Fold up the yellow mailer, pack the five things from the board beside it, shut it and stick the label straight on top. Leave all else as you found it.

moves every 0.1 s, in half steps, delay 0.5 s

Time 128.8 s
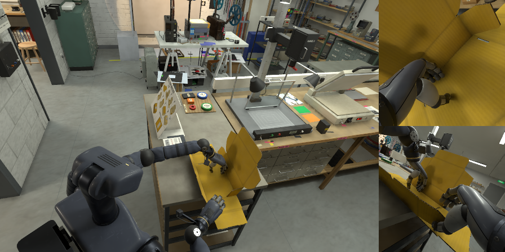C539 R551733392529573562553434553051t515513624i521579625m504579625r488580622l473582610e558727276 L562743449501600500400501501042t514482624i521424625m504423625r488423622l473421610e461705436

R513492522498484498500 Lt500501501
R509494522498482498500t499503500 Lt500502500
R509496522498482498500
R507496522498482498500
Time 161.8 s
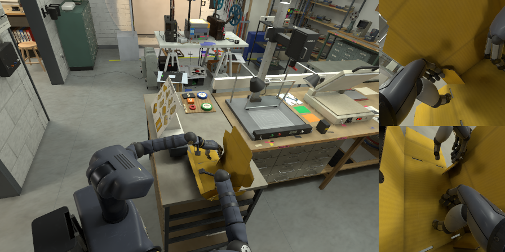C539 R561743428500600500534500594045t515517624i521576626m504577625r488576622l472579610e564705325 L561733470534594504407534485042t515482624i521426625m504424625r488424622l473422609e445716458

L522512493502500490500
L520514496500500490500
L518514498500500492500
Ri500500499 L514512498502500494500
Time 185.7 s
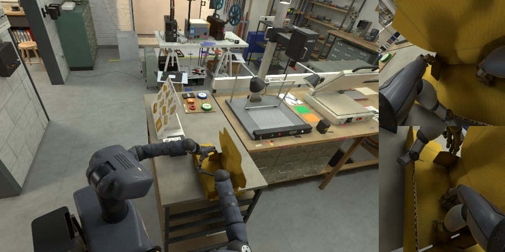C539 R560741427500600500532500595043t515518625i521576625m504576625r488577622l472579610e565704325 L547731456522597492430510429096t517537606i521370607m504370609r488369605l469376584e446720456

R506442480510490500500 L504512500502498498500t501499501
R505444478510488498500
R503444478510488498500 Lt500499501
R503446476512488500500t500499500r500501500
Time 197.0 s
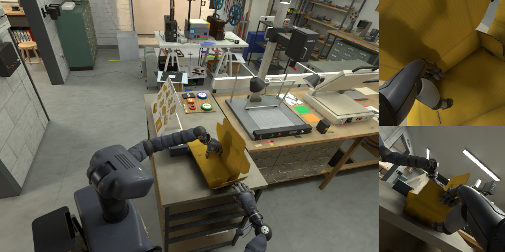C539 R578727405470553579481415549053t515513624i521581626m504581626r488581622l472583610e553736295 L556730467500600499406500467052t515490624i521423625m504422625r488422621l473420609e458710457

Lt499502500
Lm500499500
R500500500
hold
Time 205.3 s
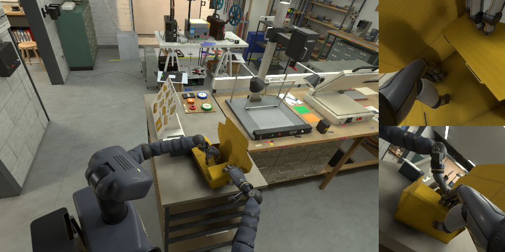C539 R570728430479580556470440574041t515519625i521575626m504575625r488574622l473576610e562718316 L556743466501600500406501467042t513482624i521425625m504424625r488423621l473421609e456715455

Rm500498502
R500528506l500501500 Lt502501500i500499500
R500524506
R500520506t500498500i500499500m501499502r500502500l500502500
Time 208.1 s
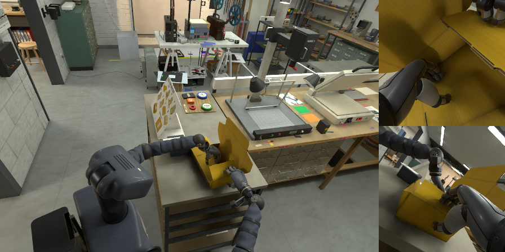C539 R571727427475574562472433569050t515514624i521579626m504580625r488580622l473582610e560723312 L556743467500600499406500467044t515483624i521424625m504423625r488423621l473421609e456715455

Rm500498501 L500458500t499502500i500498500m500498500r500498500l500498500
L498452500t498501500
L494450500500498500500t498502500i500497500m500498500r500498500l500498500
L486450500500496500500l500498500
Rm499498500 L480452498500496500500t499503500i500497500m500498500r500498500l500497500
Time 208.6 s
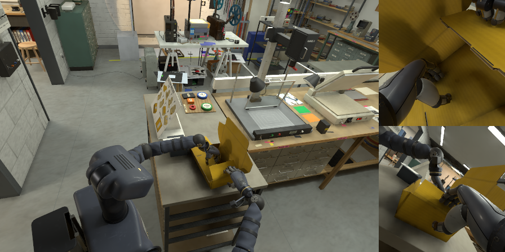C539 R571727427475574562472433569050t515514624i521579626m504579625r488580622l473582610e560723312 L556742467500600499406500467045t517484624i521423625m504423625r488422621l473421609e456714456

L474454497500494500500
L472460495m500498500r500498500l500498500
L466472489500496502500
L458484487t500501500i500499500m500498500r500498500l500499500
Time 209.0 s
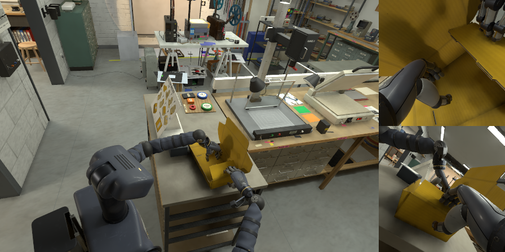C539 R572727427475574563472433568050t515514624i521579626m504579625r488580622l473582610e560723312 L555731467501600499406501466049t516485624i521421625m504421625r488420621l472419609e456710457

L454494483
L452498481t500502500i500498500l500499500
Rm500499500 L454502483r500499500
L458510487e454500507
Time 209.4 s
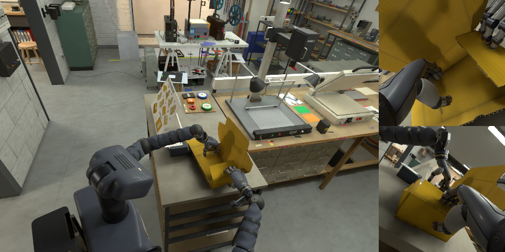C539 R571727427475574562472433568050t515514624i521579626m504579625r488580622l473582610e560723312 L549722465501600500407501463054t515488624i521419625m504419625r488418621l472415609e453708460

L472528491
Rm500499500 L486544494t500499500i500501500r500501500l500502500
L496548498t500494500i500504500m500501500
L500542500t500497500i500503500m500502500r500503500l500502500
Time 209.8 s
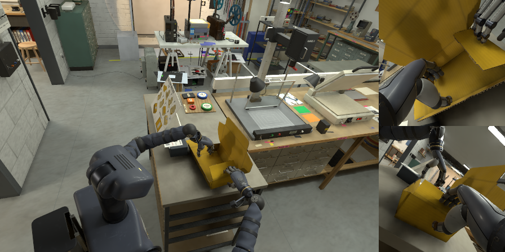C539 R571727427475574562472433568050t515514624i521579626m504579625r488580622l473582610e560723312 L538720461501600500408501462057t515489624i521417625m504417625r488417621l472414609e444709461

L500536500t500492499i500505500
Rm500499500 L502528502t500498500m500503500r500503500l500503500
L506516502t500496500i500504500m500510500r500505500l500505500
L508508502t500493500i500508500m500512500r500509500l500508500
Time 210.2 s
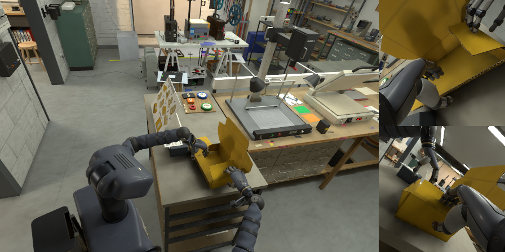C539 R571727427475574562472433569050t515514624i521579626m504579625r488580622l473582610e560722312 L534728460500600500408500462055t515488624i521418625m504417625r488417621l472416609e437711461

L506504502t500490500i500511500m500511500r500512500l500511500
L506502502t500497500i500504500m500505500r500505500l500505500
Rm500499501 L504502502t500498500i500504500m500504500r500505500l500505500
L502502502t500498500i500503500m500504500r500505500l500505500
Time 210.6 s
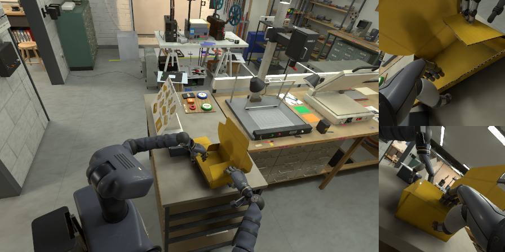C539 R571727427475574562472433569050t515514624i521579626m504579625r488580622l473582610e560722312 L534734460500600500408500462046t515483624i521423625m504420625r488420621l472418609e436713460

L500504502m500504500
L500508500t500496500i500504500m500505500r500505500l501506500
Lt500496500i500504500m500505500r500505500l501506500
Lt500496500i500504500m500505500r500505500l500506500
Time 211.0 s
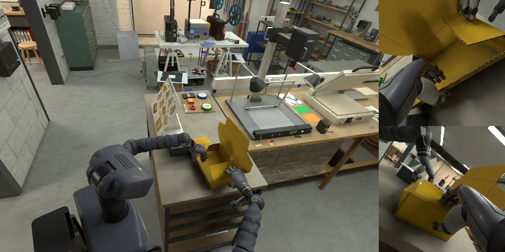C539 R572727427475574562472433569050t515514624i521579626m504579625r488580622l473582610e560722312 L535734460500600500408500462029t515476624i521431625m504433625r488430622l472428609e437714460

Lt500499500i500504500m500505500r500505500l500505500
Rm500499500 Lt500501500i500504500m500505500r500505500l500506500
Li500504500m500505500r500505500l500506500
Li500504500m500505500r500505500l500506500
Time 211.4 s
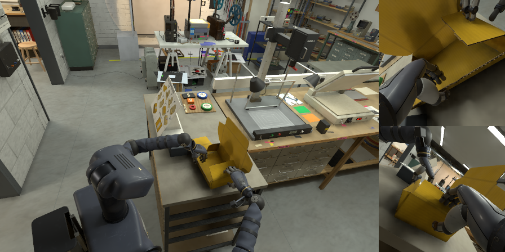C539 R572727427475574563472433569050t515514624i521579626m504579626r488580622l473582610e560722312 L535735460500600500408500462020t515473624i521436625m504438625r488437622l472435609e437714460

Li500504500m500504500r500505500
Li500504500
Li500504500
Li500505500
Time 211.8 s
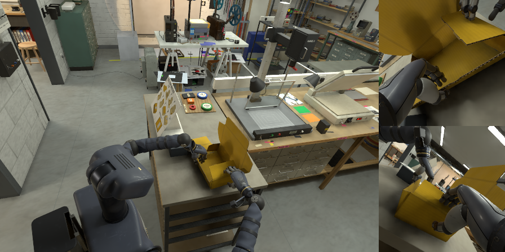C539 R572727427475574562472433569050t515514624i521579626m504579626r488580622l473582610e560722312 L535735460500600500408500462014t515472624i521441625m504445625r488443622l472443610e437714460

Lt501488498i500504499m500503499
Rm500499499 Lt502473492i499510495m501506497
Lt500492498i500503499m500501499r500504500l500503500
Lt502481493i499510496m501505497l500504500
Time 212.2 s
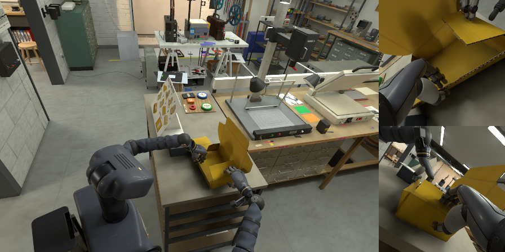C539 R572727427475574562472433569050t515514624i521579626m504579626r488580622l473582610e560722312 L535735460500600500408500462009t515473624i521446625m504449625r488449622l472447610e437714460

Rm500499500 Lt505467483i498519491m501511494
L498500500500500496500t506461478i498521488m501512493r501507497
L494498498504500488500t506461478i498521488m501513493r501507496
Rm500498501 L490498496508500484500t506461478i498522488
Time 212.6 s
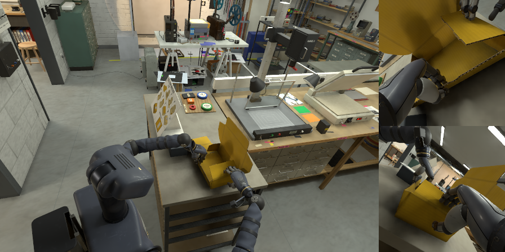C539 R572727427475574562472433569050t515514624i521579626m504580625r488580622l473582610e560722312 L535735460500600500408500462000t515465623i521451624m504450625r488450622l472448610e437714460

L488496496508500482500
L488496496508500482500
L490498498506500484500
L492498498504500488500
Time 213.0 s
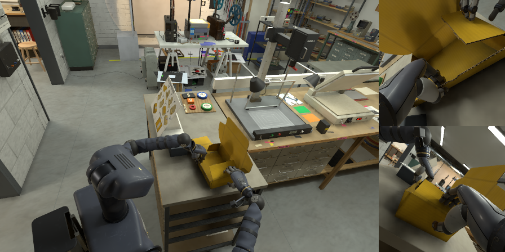C539 R572727427475574562472433569051t515514624i521580626m504580625r488580622l473582610e560722312 L535735460504600501407504462000t515464623i520453624m504452624r487452622l472451610e435715460

hold
Rm500497500 L500500500
Li498524486r502505498
hold
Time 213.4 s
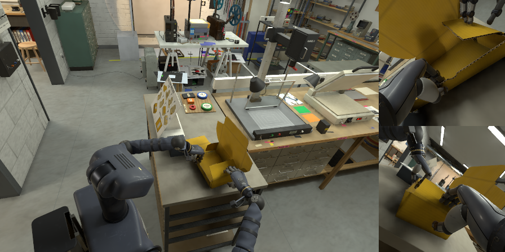C539 R572727427475574562472433569051t515514624i521579626m504580626r488580622l473582610e560722312 L533735459516598506409517463000t515464623i520452625m504452624r487453621l472451609e426716459

Rm500497499
hold
hold
Rm501500500 L502502498
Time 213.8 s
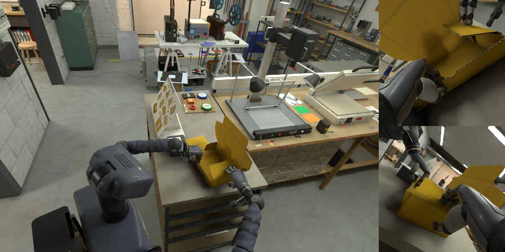C539 R572727427475574562472433569050t515514624i521579626m504580626r488580622l473582610e560722312 L533735459520598507409521464000t515464623i520452625m504452624r487453621l472451609e424716459

Rm500502501 L504504500500500502500
L506504500498500506500
L508502502496498510500
Rm500502500 L508502502494498512500
Ri500499500 L508502502494500512500
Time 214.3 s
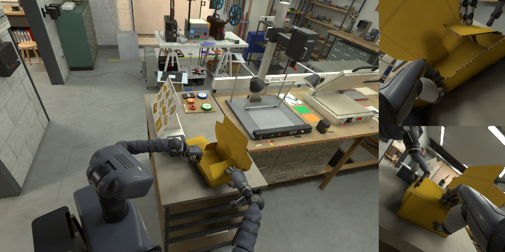C539 R572728427475574562472433569049t515514624i521580626m504577625r488580622l473582610e560722312 L533735459520598507409521464000t515464623i521452625m504452624r488453622l472451609e424716459

Rm500502500 L510502502496500512500
L510500502496500512500
Rm500499500 L508500502496500512500
Rm500499500 L508500502496500510500
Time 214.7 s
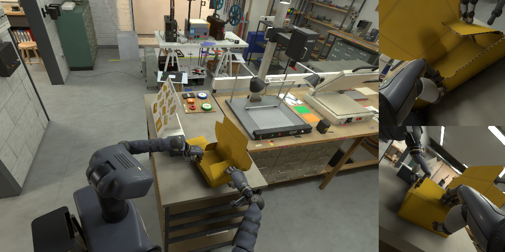C539 R572727427475574562472433569050t515514624i521580626m504579625r488580622l473582610e560722312 L534735460513599504408514463000t515464623i520452625m504453624r488453622l472451609e429716460

L506500502496500508500
L504500500496500506500
Ri501498499 L504500500498500504500
hold
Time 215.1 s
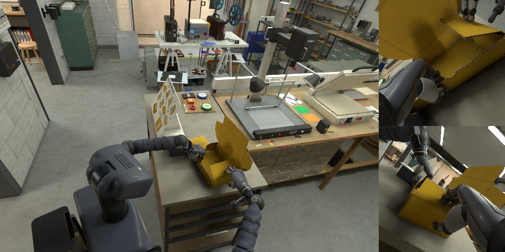C539 R572727427475574562472433569051t515514624i521580625m504580625r488580622l473582610e560723312 L535735460505600502407506463000t515464623i520452625m504453624r488453622l472451609e434715460

Ri501499500 L502500498
hold
hold
R500504498i500501500
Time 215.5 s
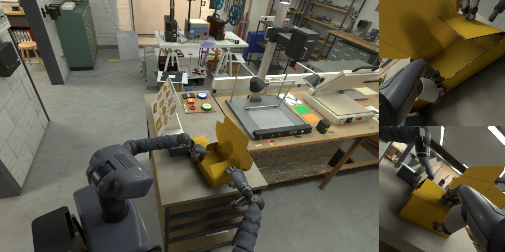C539 R572727427475574562472433569050t515514624i521579625m504579625r488580622l473582610e560722312 L535735460501600499407501463000t515464623i520452625m504453624r488453622l472451609e437714460

R502504496 L500502500
R502504494 L500504500
R502502494i499500500 L500506500
R502502496
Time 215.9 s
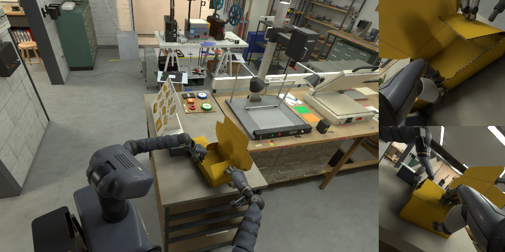C539 R572727427475574562472433569050t515514624i522578625m504580625r488580622l473582610e560723312 L535735460501600500407501463000t515464623i520452625m504453624r488453622l472451609e437714460

R502504498i499499501m500498500
L502506500
R502502500 L504506500
Rm500501500 L504506502
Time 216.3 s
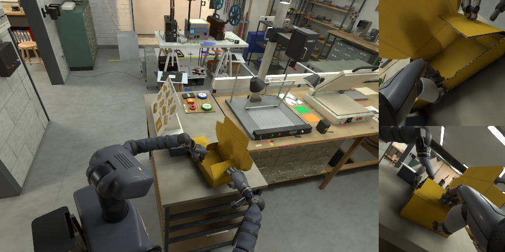C539 R572728426475574562472433569051t515514624i521580625m504580625r488580622l473582610e560723311 L536735460501600500407501463000t515464623i520452625m504453624r488453622l472451609e437714460

Ri501497500m500501500 L506506502
hold
Ri501497499 L504506502
hold
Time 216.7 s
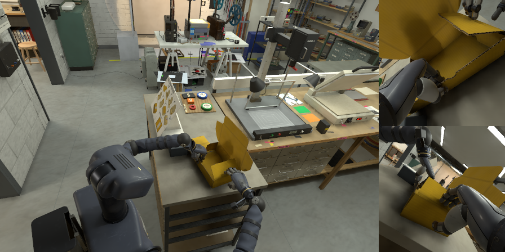C539 R572728425475574562472433569050t515514624i520581626m504578625r488580622l473582610e560723311 L536735460501600500407501463000t515464623i520452624m504453624r488453621l472451609e437714460

hold
L502506500t505462479r500504498
hold
Rt500496500i500502500m500504500r500504500l500504500
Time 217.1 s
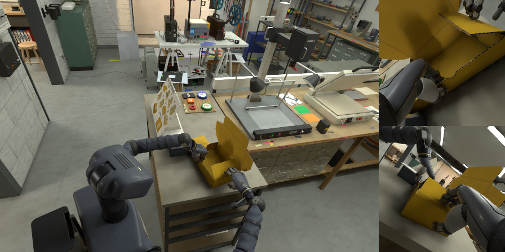C539 R572728425475574562472433569050t515514624i521579625m504579625r488580622l473582610e560723311 L536735461501600500407501463000t515464623i520453624m504453624r488453621l472451609e438714460

R502502502502498500500i500503500
R502500504502496502500i499504500
R502496506504496502500i499504500
R502494508506496502500
R504496510506494504500i500502500
R504494510506494504500
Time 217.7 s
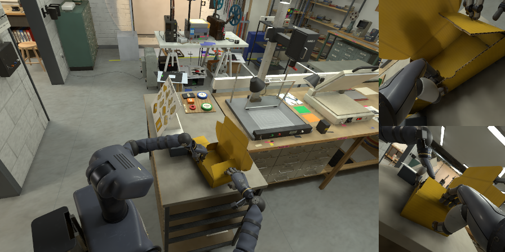C539 R572728425475574563472432568055t515512624i521580625m504582625r488583622l473585610e560723311 L536735461501600500407501463000t515464623i520453624m504453624r487453621l472451609e438714460

R502494510508496504500
R500494510508498504500i500499500
R496498512508498504500m500501500
R496500514506500504500
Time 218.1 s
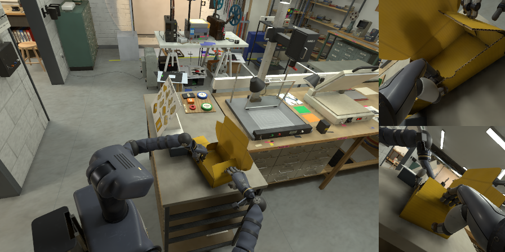C539 R572727426472571564471430565058t515510624i520583625m504583625r488584622l473586610e559723314 L536735461501600500407501463000t515464623i520452624m504453624r487453621l472451609e438714460

R496504514504500502500
R494508512
R494514510m500502501
R496516510496500498500
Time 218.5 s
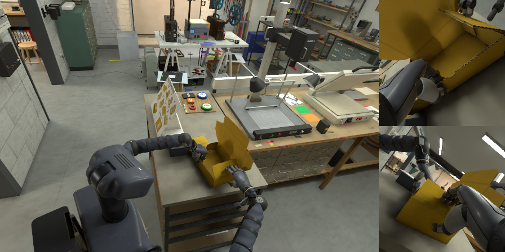C539 R572725429468566567471425560058t515510624i521584625m504583625r488584622l473586610e558723318 L537735461501600500407501463000t515464623i520452624m504453624r487454621l472451609e438714460

R498512508492500496500
R498508506490500494500e512486498 Lt505462480i497525486m502511494
R498508504490500494500
R500508504490500496500
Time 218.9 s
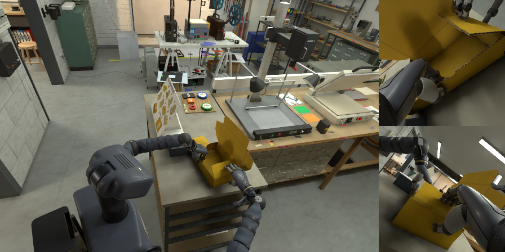C539 R571726431467564569472423558058t515510624i520583625m504583625r488584622l473586610e556724320 L536735461501600500407501463000t515464623i520452624m504453624r487454621l472451609e438714460

R500506504488500496500m500499500
R500506504488500494500
R500504502490500494500
R500506502490500496500
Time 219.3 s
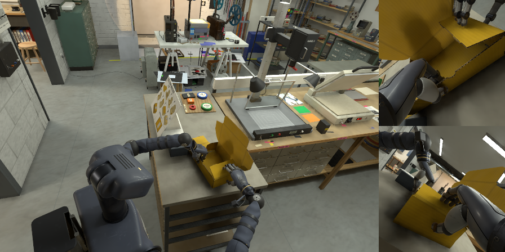C539 R571728432469569566470427562059t515510624i520583625m504585625r488584622l473586610e558722320 L537735461501600500407501463000t515464623i521453625m503453624r487454621l472451609e438714460

R500508502490500496500m500498500
R500508502490500494500i501500500
R500508502488500494500
R500508502488500496500i501500501m500497500
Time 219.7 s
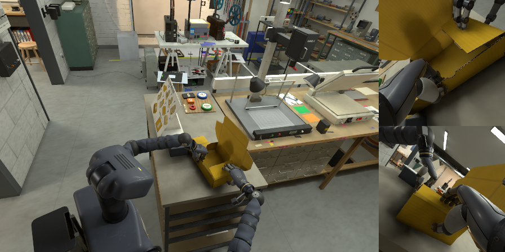C539 R571729433471574560467433567059t515510624i520583625m504585625r488584622l473586610e559719320 L537735461501600500407501463000t515464623i521453625m503453624r487454621l472451609e438714460

R500508500490500496500
R500508498490500496500
R500508498490500496500i500499500m500496500
R500510500490500496500
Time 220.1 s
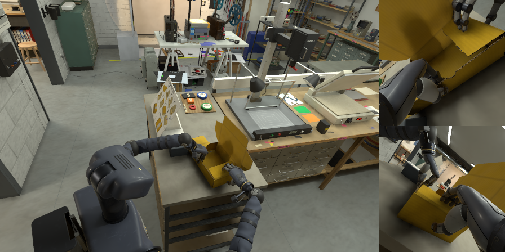C539 R571730433474580554465440572059t515510624i521584625m504585625r488584622l473586610e560717321 L537735461501600500407501463000t515464623i521453625m503453624r487454621l472451609e438714460

R500510500492500496500i500498500m501495500
R500508500492500496500m501495500
Ri500498500m501495500
hold
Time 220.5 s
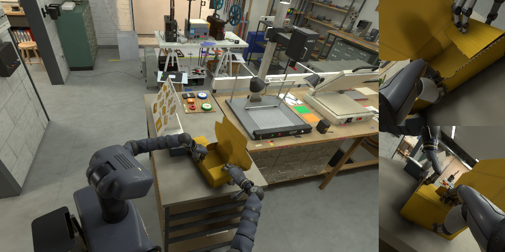C539 R571731432476584549464445575060t515510624i521585626m504586625r488584622l473586610e562715321 L537735461501600500407501463000t515464623i521453625m503453624r487454621l472451609e438714460

hold
Rm500495499 Lt504462480i497525485m503511493
hold
R502508498
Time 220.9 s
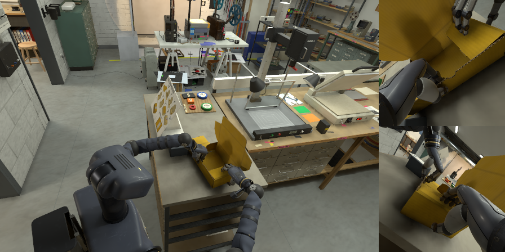C539 R571731432479586546463449578059t515510624i521584626m504584626r488584622l473586610e562713322 L537735461501600500407501463000t515464623i521453625m503453624r487454621l472451609e438714460

R502510498496500500500
R502510498494500498500
R502510498
R502512496494500498500i499499499
R502512496494500498500
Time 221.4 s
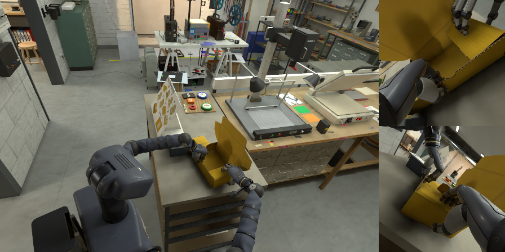C539 R571731432479586546463450578058t515510624i521583626m504583625r488584622l473586610e562713322 L537735461501600500407501463000t515465623i521453624m503453624r487454621l472451609e438714460

R504510498494500498500
R504510498494500498500i500499500m500497500
R504508498496500498500
R502508498496500498500i501499501
